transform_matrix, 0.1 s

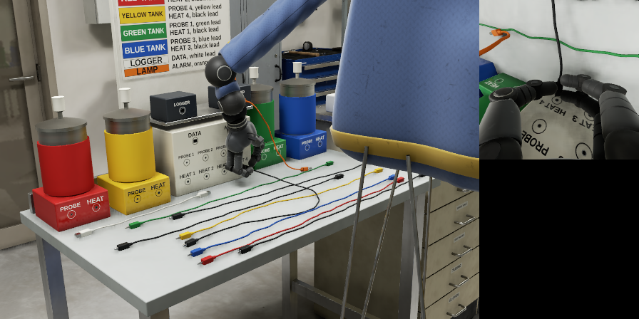R 795 -415 44, 13 -43 -89, 11 90 -42, 4, tips 0 -15 159, 15 11 161, -15 13 161. Base. Camera -270 896 575, 62 -73 -28, -77 -64 -3
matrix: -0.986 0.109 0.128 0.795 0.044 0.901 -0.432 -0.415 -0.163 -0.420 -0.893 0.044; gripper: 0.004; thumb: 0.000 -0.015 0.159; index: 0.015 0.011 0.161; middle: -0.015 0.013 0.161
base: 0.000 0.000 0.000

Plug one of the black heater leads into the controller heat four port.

matrix: -0.986 0.109 0.129 0.800 0.043 0.901 -0.432 -0.415 -0.163 -0.420 -0.893 0.045; gripper: 0.000; thumb: 0.000 -0.007 0.154; index: 0.015 0.004 0.157; middle: -0.015 0.004 0.156
